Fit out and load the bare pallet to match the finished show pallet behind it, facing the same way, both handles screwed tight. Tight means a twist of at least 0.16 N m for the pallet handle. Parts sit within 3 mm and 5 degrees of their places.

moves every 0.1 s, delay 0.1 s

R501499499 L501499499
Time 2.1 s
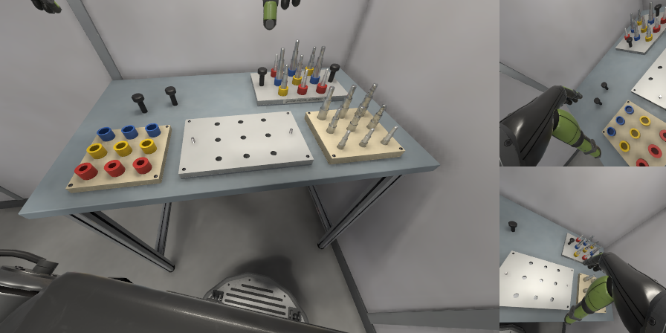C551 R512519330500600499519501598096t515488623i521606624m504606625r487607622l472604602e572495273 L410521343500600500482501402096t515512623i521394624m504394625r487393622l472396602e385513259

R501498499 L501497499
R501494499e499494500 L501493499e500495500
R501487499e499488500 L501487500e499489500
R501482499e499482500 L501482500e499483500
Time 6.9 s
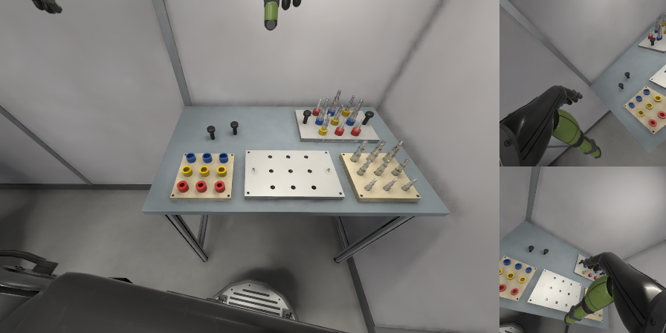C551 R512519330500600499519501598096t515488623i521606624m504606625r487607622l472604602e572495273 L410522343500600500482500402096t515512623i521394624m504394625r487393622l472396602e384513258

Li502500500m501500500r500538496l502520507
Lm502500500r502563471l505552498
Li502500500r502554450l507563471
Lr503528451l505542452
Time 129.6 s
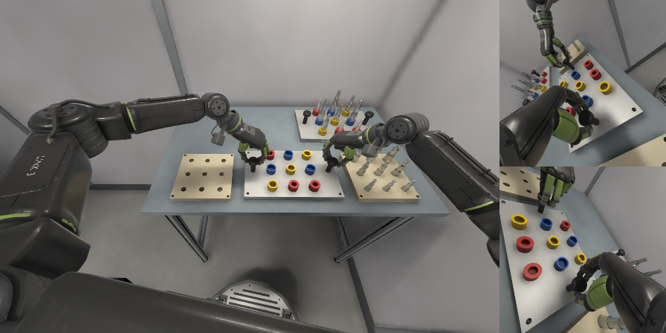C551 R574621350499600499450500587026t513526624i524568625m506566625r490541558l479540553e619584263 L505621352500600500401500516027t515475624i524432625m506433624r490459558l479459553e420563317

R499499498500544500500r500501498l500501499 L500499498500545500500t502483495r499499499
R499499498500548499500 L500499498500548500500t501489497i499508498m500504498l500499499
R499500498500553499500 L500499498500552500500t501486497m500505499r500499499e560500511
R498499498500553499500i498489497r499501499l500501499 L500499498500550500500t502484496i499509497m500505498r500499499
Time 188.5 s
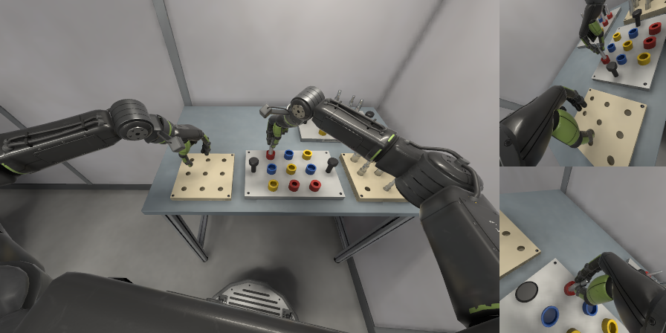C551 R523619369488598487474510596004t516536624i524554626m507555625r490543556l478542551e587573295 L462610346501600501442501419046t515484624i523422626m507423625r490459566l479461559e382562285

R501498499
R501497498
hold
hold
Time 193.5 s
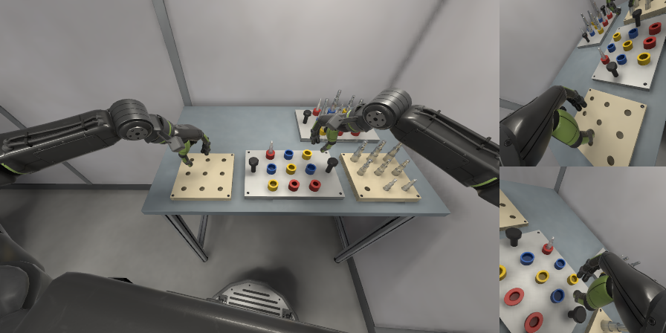C551 R566607351496600501466498594024t515527624i524566626m507566625r490540566l478539559e621568269 L462610346501600501442501419046t515484624i523422626m507423625r490459566l479461559e382562285

R548500480500496499500
R549499480499496499500
R549499480499496499500
R549499480499496499500
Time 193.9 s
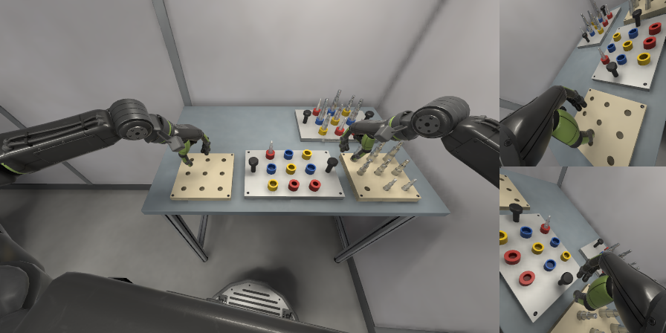C551 R585607344497600500461499592024t515527624i524566626m507566625r490540566l478539559e629567254 L462610346501600501442501419046t515484624i523422626m507423625r490459566l479461559e382562285

R548499480500496499500
R548501480500497499500e510492472
R547504480500498499500
R543510482
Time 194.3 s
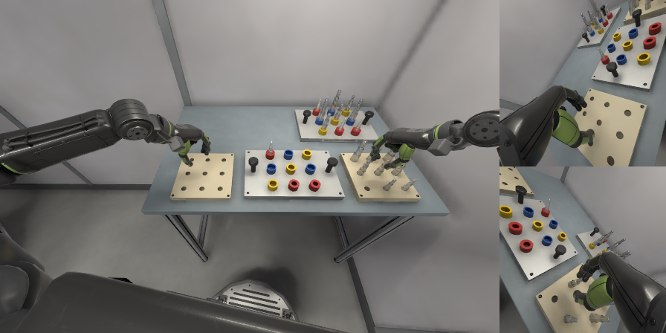C551 R606608335499600500457499590024t515527624i524566626m507566625r490540566l478539559e634565241 L462610346501600501442501419046t515484624i523422626m507423625r490459566l479461559e382562286

R536519485500499500500
R523527490
R511530495
R504526498
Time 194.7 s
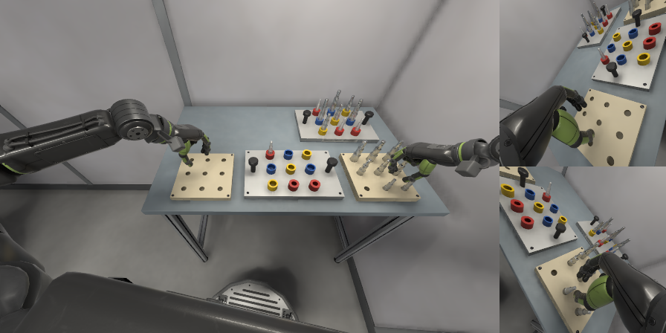C551 R617619331499600500456499590024t515527624i524566626m507566625r490540566l478539559e635566236 L461610346501600501442501419046t515484624i523422626m507423625r490459566l479461559e382562286

R500518499
R499509499
R499502499
hold
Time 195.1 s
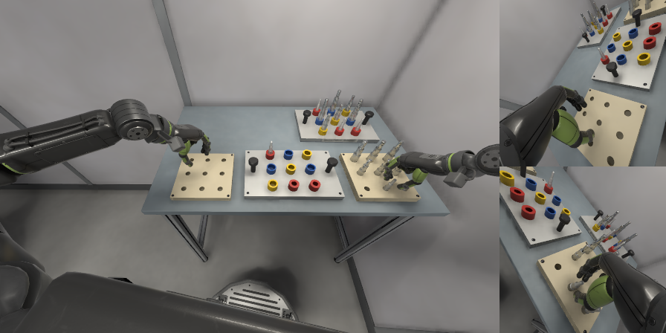C551 R617624331499600500456499590024t515527624i524566626m507566625r490540566l478539559e634568236 L462610346501600501442501419046t515484624i523422626m507423625r490459566l479461559e382562286

R499499499
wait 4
R498499499
hold
hold
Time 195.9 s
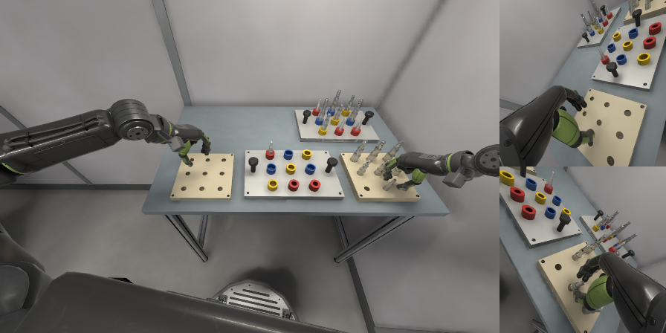C551 R617624331499600500456499590024t515527624i524566626m507566625r490540566l478539559e634568236 L461610346501600501442501419046t515484624i523422626m507423625r490459566l479461559e382562286

hold
R499503499500499500500t500504501i500494500m500495500
R499507500
R500509500t500504500i500494500m500494500
R500508499t500506500i500494500m500494500
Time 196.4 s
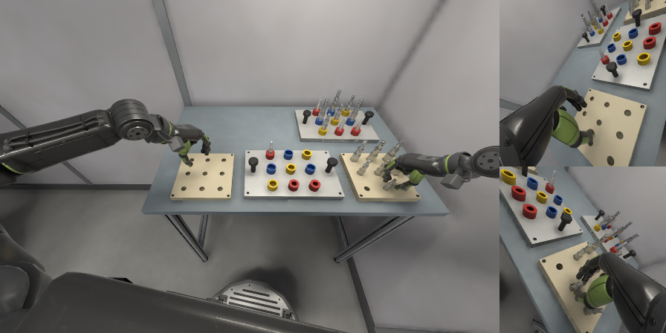C551 R617627331499600500455499589016t515530625i524561626m507562625r490540566l478539559e634569236 L461610346501600501442501419046t515484624i523422626m507423625r490459566l479461559e382562286

R499505499t500506500i500494500m500494500
Rt500505500i500494500m500494500
Rt500501500i500493500m500494500
Rt501505498i499498499m499498499
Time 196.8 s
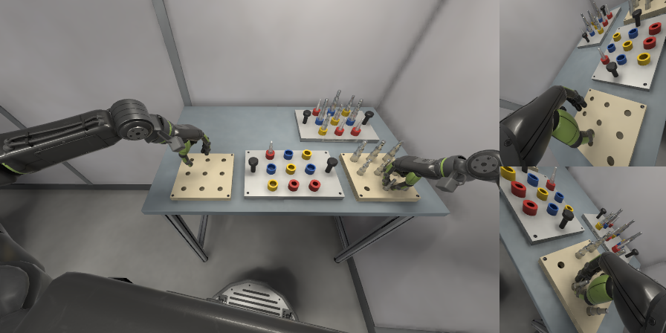C551 R617629331499600500455499589006t515534625i525555626m507555626r490540566l478539559e634569237 L462610346501600501442501419046t515484624i523422626m507423625r490459566l479461559e382562286

Rt501510497i498497498m499497498r500501498l501500498
R500500499t501512496m499498497r500500497
Rt501512497i499495498m500495498l501501497
Rt500507498i500495498m500496498r500500497
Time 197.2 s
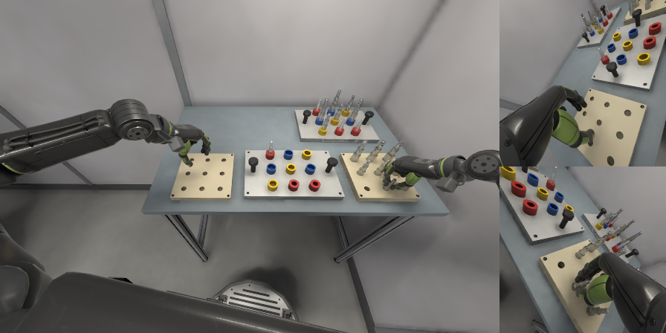C551 R617629331499600500455499589005t515536624i523555626m506556625r490540563l479539557e634569237 L461610346501600501442501419046t515484624i523422626m507423625r490459566l479461559e382562286

R500498499r500500497l500500498
R500496499l500500498
R500492499i499497499r499501498l500500498
R499481499
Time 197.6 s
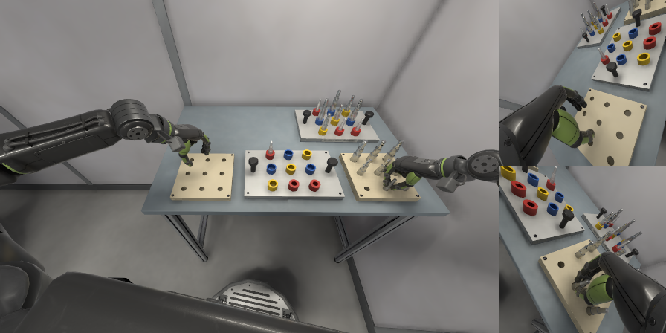C551 R617628331499600500455499589004t515536624i525554625m506555625r491540560l479540555e634569236 L461610346501600501442501419046t515484624i523422626m507423625r490459566l479461559e382562286

R498472499
R493468499t500508498i499496499r500501499l500501499
R485471499499501500500t500509498m500495498r500501498
R472479500l500501499
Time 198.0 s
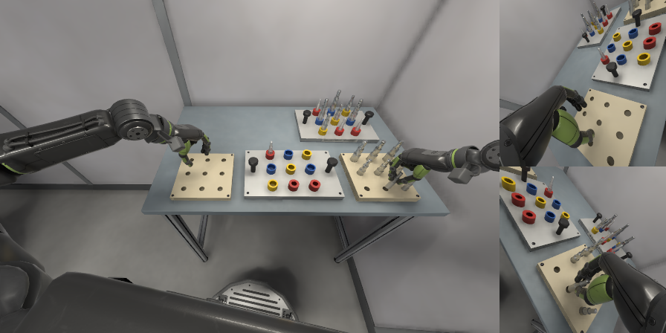C551 R615617331499600500455499589004t515536625i525554626m506556626r490541559l478541553e635566236 L461610346501600501442501419046t515484624i523422626m507423625r490459566l479461559e382562286

R461489501500501500500t501510497i498495498r500501498l500501498e499496508
R453495501500502500500r500501498
R449497501500503500500
R447499500500503500500m499494497
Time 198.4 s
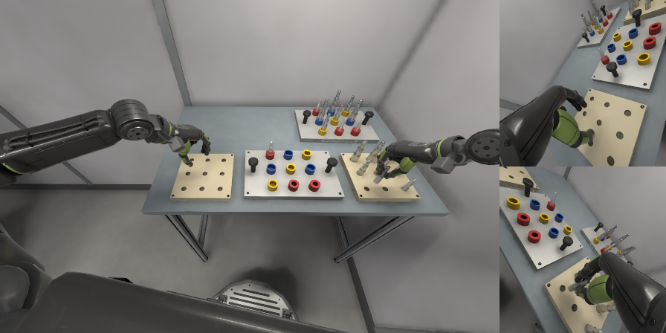C551 R598614331499600499458500591004t515536625i524554626m507556626r490543557l478542551e634566240 L462610346501600501442501419046t515484624i523422626m507423625r490459566l479461559e382562286

R447499500500503500500
R448498500500503500500
R448498500500503500500
R448499500500503500500
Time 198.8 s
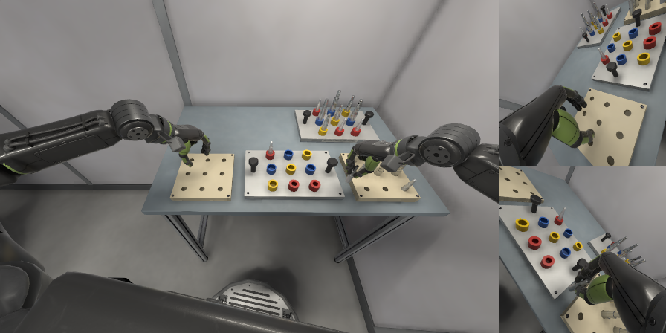C551 R575613332499600499462500592004t515536625i524554626m506555625r490543556l478542551e630570251 L462610346501600501442501419046t515484624i523422626m507423625r490459566l479461559e382562286

R448499500501503500500e483507534
R449499500e479507536
R450498500500502500500e477507536
R457500500e477507532
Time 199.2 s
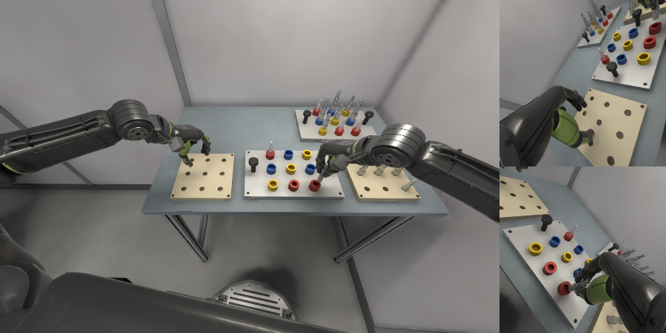C551 R553613332499600500465500594004t515536625i524554626m506555625r490543556l478542551e622573266 L462610346501600501442501419046t515484624i523422626m507423625r490459566l479461559e382562285

R465502500e480506525
R479506499
R491507499501501501500
R498506499
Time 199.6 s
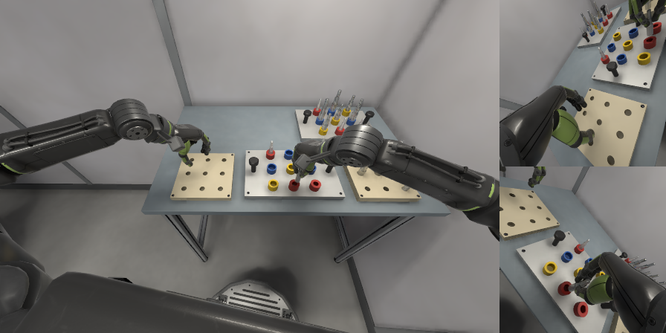C551 R540615333499600500467500594004t515536625i524554626m506555625r490543556l478542551e616575273 L462610346501600501442501419046t515484624i523422626m507423625r490459566l479461559e382562285

R500502498500500500500
Rt500509497
R501499499
hold
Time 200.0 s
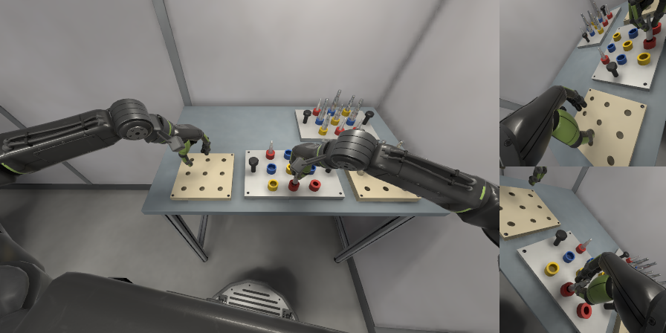C551 R539616333499600500467500594004t515536625i524554626m506555625r490543556l478542551e616576273 L462610346501600501442501419046t515484624i523422626m507423625r490459566l479461559e382562285

hold
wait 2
R501499499
R502500499
hold
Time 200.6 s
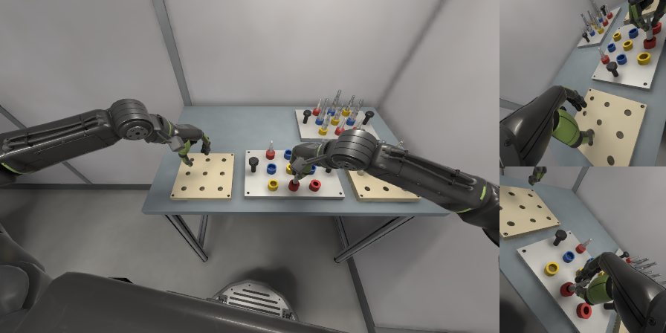C551 R540617333499600500467500594004t515536624i524554626m506555625r490543556l478542551e616576273 L462610346501600501442501419046t515484624i523422626m507423625r490459566l479461559e382562285

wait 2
R500499498
R499499498
R499501498
R500503499
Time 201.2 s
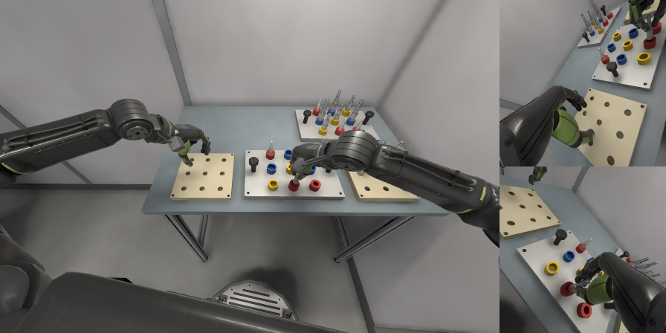C551 R539617332499600500467500594004t515536624i524554626m506555625r490543556l478542551e616576273 L462610346501600501442501419046t515484624i523422626m507423625r490459566l479461559e382562285

R500503499
R500503499
R501504499
R501504499t499509497
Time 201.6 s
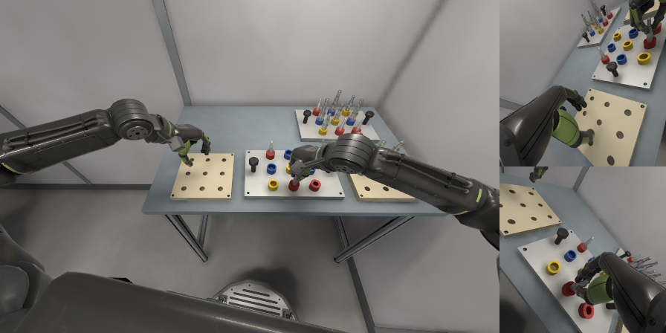C551 R539619333499600500467500594004t515536624i524554626m506555625r490543556l478542551e616577273 L462610346501600501442501419046t515484624i523422626m507423625r490459566l479461559e382562285

R501503499
R500504499
R500504499
R501504499
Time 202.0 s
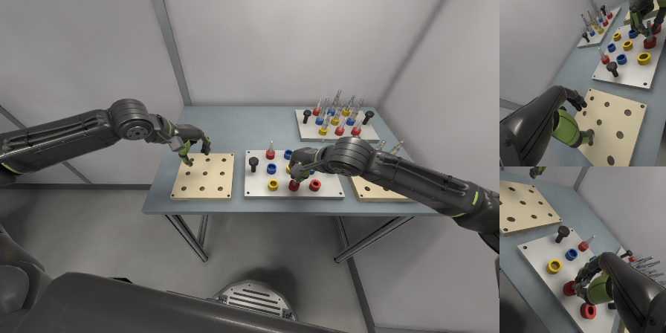C551 R539621333499600499467500594004t514536624i524554625m506555625r490543556l478542551e615578273 L462610346501600501442501419046t515484624i523422626m507423625r490459566l479461559e382562285

R501503499
R501503499
R500502498
R500501498
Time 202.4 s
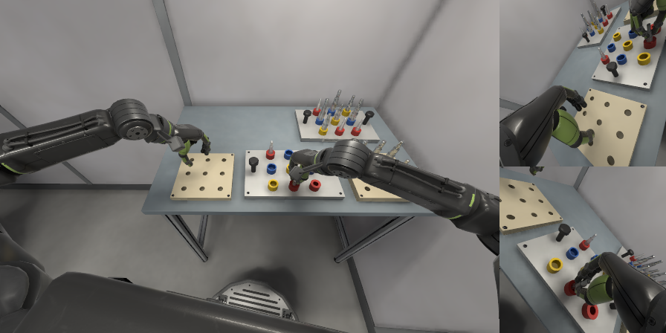C551 R539623333499600500467500594004t514536624i524554625m506555625r490543556l478542551e615579272 L462610346501600501442501419046t515484624i523422626m507423625r490459566l479461559e382562285

hold
hold
Rt500505499i499498499m500497499
R501499499t500501500i500501500m500500501
R501496499t500498500i500502500m500502500
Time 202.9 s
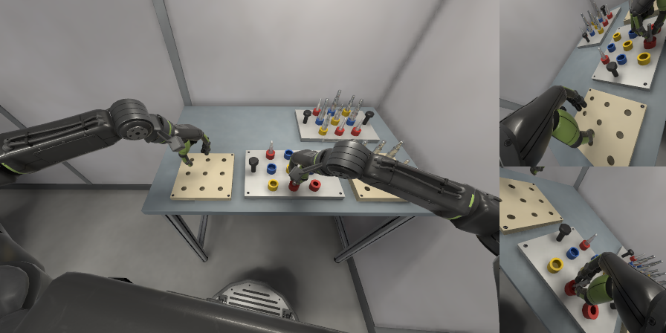C551 R539623333499600500467500594005t514535625i524554625m506555625r490543556l478542551e615579272 L462610346501600501442501419046t515484624i523422626m507423625r490459566l479461559e382562285

R501492499t500496500i500504500m500504500
R500481499t500491500i501511500m500510499r500499502l500499501
R501471499t501491500i500511500r500498504l501498505
R506467499500501500500t501496500i500507500r500499504l500499503
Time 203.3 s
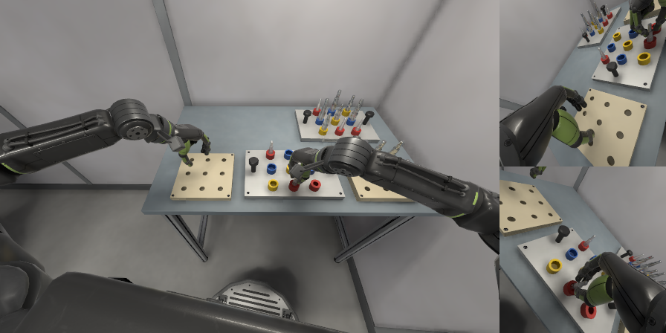C551 R539616333499600500467500594022t514528625i524564625m506564625r490542558l478541553e616576273 L462610346501600501442501419046t515484624i523422626m507423625r490459566l479461559e382562285

R514469499500502500500r500497504l501498504
R527478498500503500500m501500500r500499505l501498503
R539488498500504500500e521488476
R548495498500505500500r500501503l500500502e523491469
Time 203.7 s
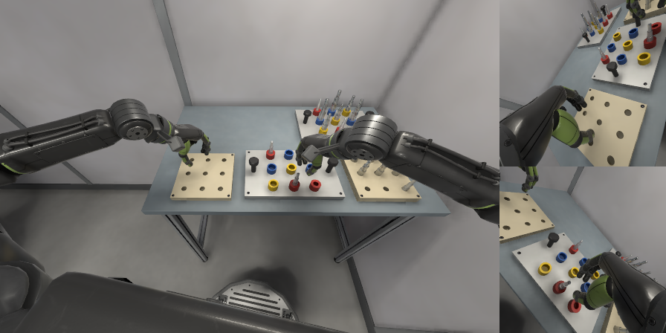C551 R548607332499600500470500596024t515527625i524566625m506566625r490539563l479538557e622570267 L462610346501600501442501419046t515484624i523422626m507423625r490459566l479461559e382562285

R553498498500506500500e522491466
R554500498500507500500r500500501l500500501
R554499498500508500500r500500501l500500501
R553499498500508500500
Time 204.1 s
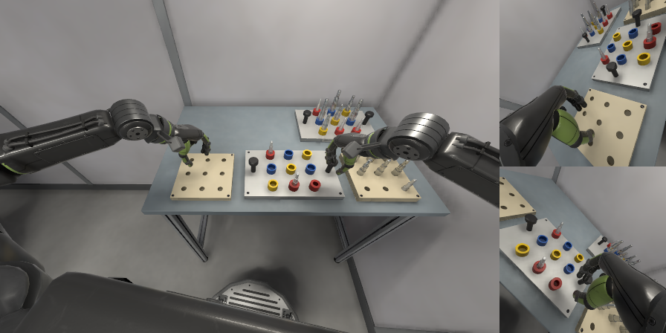C551 R573607332499600500481500598024t515527625i524566625m507566625r490540566l479538559e630567252 L462610346501600501442501419046t515484624i523422626m507423625r490459566l479461559e382562285

R553500498500508500500
R553500498500508500500
R554499498500508500500
R553499497500508500500
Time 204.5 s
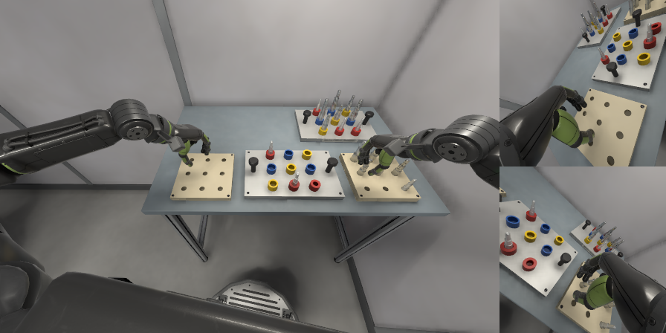C551 R593607332499600500492500600024t515527625i524566625m507566625r490540566l478539559e634565240 L462610346501600501442501419046t515484624i523422626m507423625r490459566l479461559e382562286

R553499497500508500500
R553500498500508500500
R552503498500507499500
R547511498500505499500
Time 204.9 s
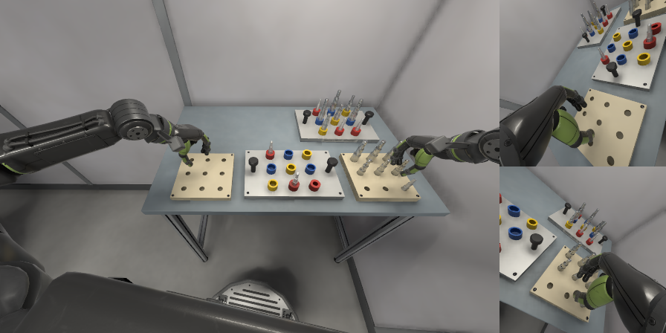C551 R617607331499600500504500600024t515527625i524566625m507566625r490540566l478539559e636563233 L462610346501600501442501419046t515484624i523422626m507423625r490459566l479461559e382562286

R540520498500504500500
R526528499501503500500
R514530499501502499500e500502499
R505526499
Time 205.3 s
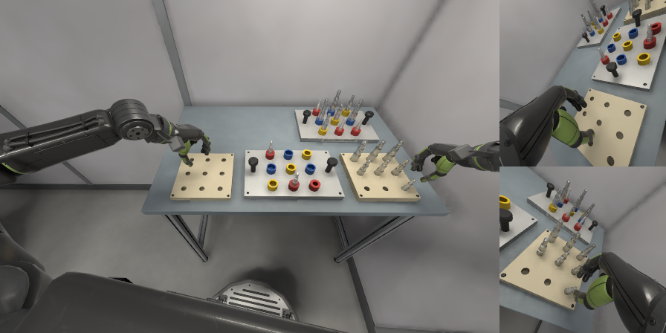C551 R632617331499600500509500600024t515527625i524566625m507566625r490540566l478539559e635564231 L461610346501600501442501419046t515484624i523422626m507423625r490459566l479461559e382562286

R501518499
R498511499
R499503499500500500500
hold
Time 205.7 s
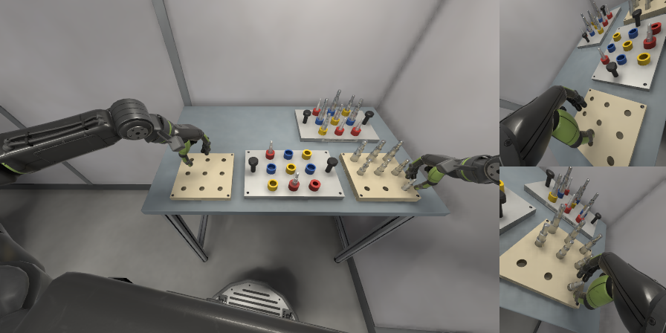C551 R632624331499600500509500600024t515527625i524566625m507566625r490540566l478539559e635565231 L462610346501600501442501419046t515484624i523422626m507423625r490459566l479461559e382562286

hold
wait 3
R498498500
R497498500
hold
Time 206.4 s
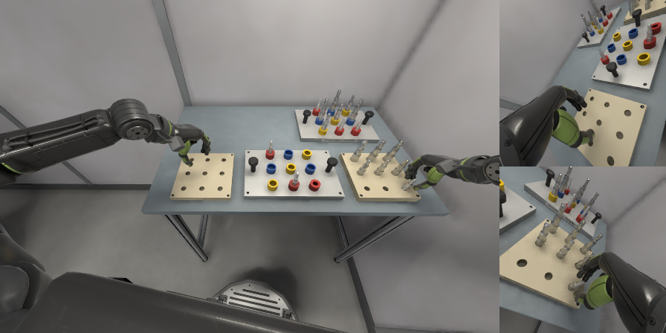C551 R632624331499600500509500600024t515527625i524566625m507566625r490540566l478539559e635565232 L461610346501600501442501419046t515484624i523422626m507423625r490459566l479461559e382562286

R499499499
hold
Rt500506500i500495500m500495500
R500503499
R500507499t500506500i500495500m500495500
R499509499t500506500i500495500m500495500
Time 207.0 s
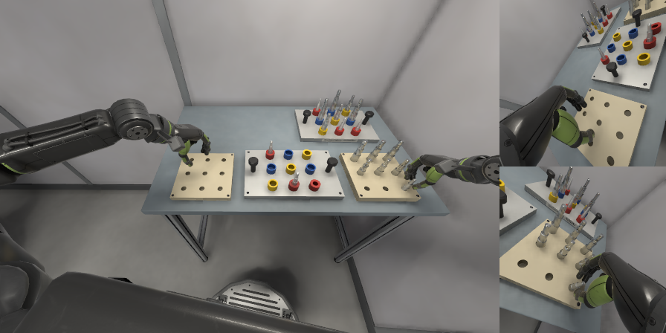C551 R632626331499600500509500600015t515532625i524562625m507562625r490540566l478539559e635566232 L461610346501600501442501419046t515484624i523422626m507423625r490459566l479461559e382562286

R499508499t500505500i500495500m500495500
R500505499t500506500i500494500m500495500
Rt500501500i500494500m500499500
R499500499t500505498i499498499m500499499
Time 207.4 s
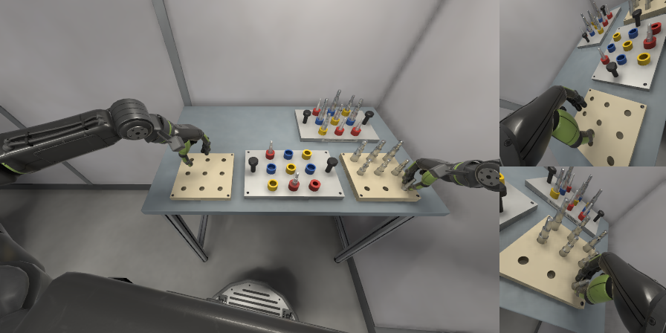C551 R632629331499600500509500600007t515536625i524557626m507557626r490540566l478539559e635566232 L461610346501600501442501419046t515484624i523422626m507423625r490459566l479461559e382562286

Rt501509496i499497498m499497498r500500498l501501499
Rt501509497i499499498m499497499r500500497l501501497
Rt501507498i499498499
Ri499496499r500500497
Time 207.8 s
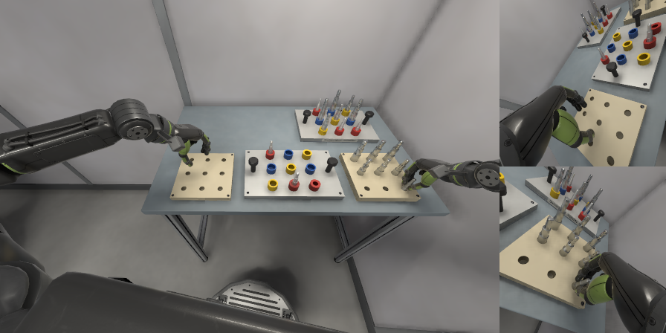C551 R632629331499600500509500600005t515538624i524558625m506557625r490540564l479540557e635566232 L461610346501600501442501419046t515484624i523422626m507423625r490459566l479461559e382562286

Rr500500497l500500498
R500498500
R500495500
R499490499r500501498l500501498
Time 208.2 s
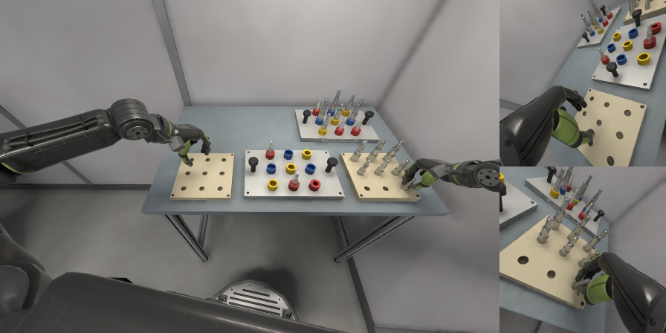C551 R632629331499600500509500600005t515537624i524557626m506557625r490540561l479540555e635566232 L461610346501600501442501419046t515484624i523422626m507423625r490459566l479461559e382562286

R499479499
R498469499
R489467500500499500500
R479471500t501507498m500497498r499501499
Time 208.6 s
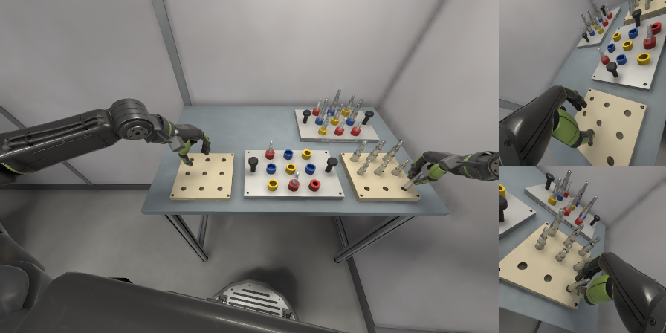C551 R630618331499600500509500600005t515537624i524557626m506557625r490541559l479541553e635564231 L461610346501600501442501419046t515484624i523422626m507423625r490459566l479461559e382562286

R465482500500498500500t501508498i499495498l500501499
R453491500500496500500r500501498l500501498
R446497501500495500500r500501498
R444499501500495500500r500501498
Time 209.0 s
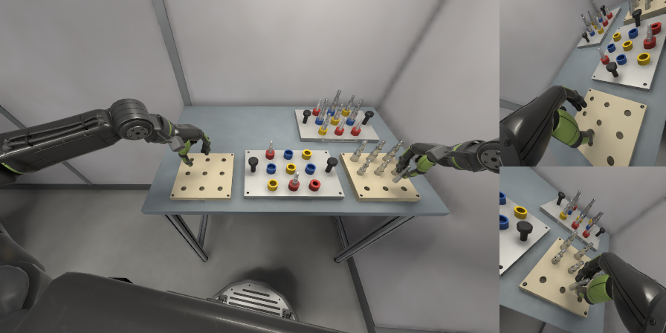C551 R612613331499600500504500600005t515538624i524557625m506557625r490542557l478542552e635564234 L461610346501600501442501419046t515484624i523422626m507423625r490459566l479461559e382562286

R444499500500495500500
R444499500500494500500e494505524
R444498501500494500500
R444498501500494501500
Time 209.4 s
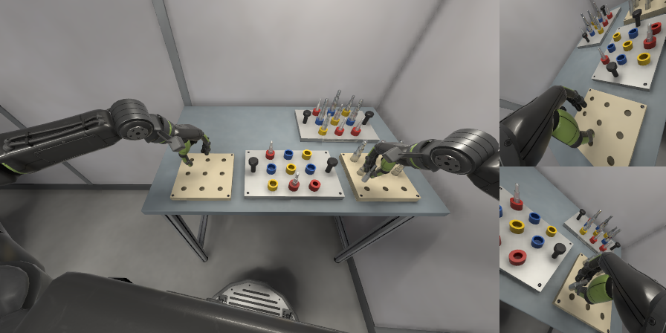C551 R588613332499600500496500600005t515538624i524557625m506557625r490543556l478542551e633568244 L462610346501600501442501419046t515484624i523422626m507423625r490459566l479461559e382562286

R444499500500494501500
R445499500500495500500
R450500500
R459501500500498500500e483506530
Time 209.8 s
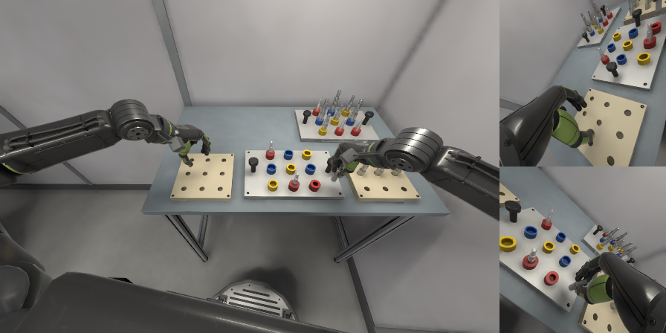C551 R564614332499600500489500599005t515538624i524557625m506557625r490543556l478542551e626573259 L462610346501600501442501419046t515484624i523422626m507423625r490459566l479461559e382562285

R473505500
R487508499
R496506498
R500503499
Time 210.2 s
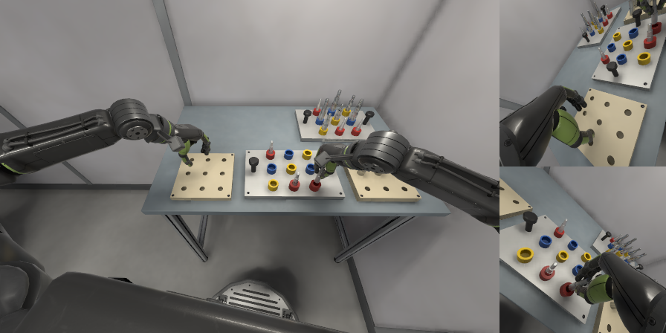C551 R557616333499600500488500599005t515538624i524557625m506557625r490543556l478542551e623574264 L462610346501600501442501419046t515484624i523422626m507423625r490459566l479461559e382562285

hold
hold
hold
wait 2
R502499498
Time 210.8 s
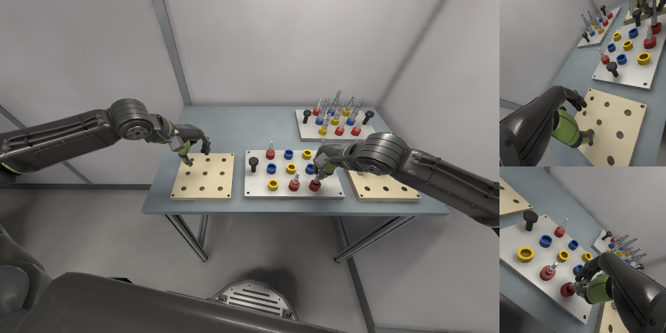C551 R557617333499600500488500599005t515538624i524557625m506557625r490543556l478542551e623575264 L462610346501600501442501419046t515484624i523422626m507423625r490459566l479461559e382562285

hold
hold
Ri498494498
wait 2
R500499498
R500500497
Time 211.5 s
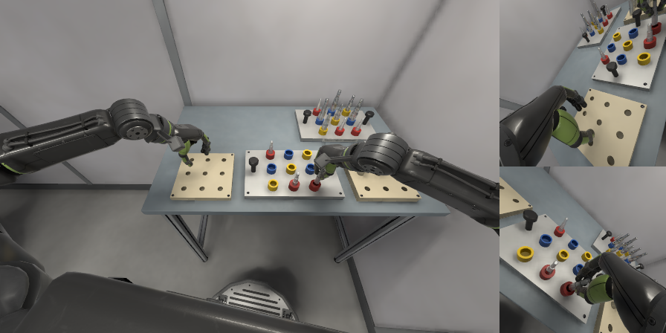C551 R557617332499600500488500599005t515538624i524557625m506557625r490543556l478542551e623574263 L462610346501600501442501419046t515484624i523422626m507423625r490459566l479461559e382562285

R500502497
R500503498
R500504499
R500504499
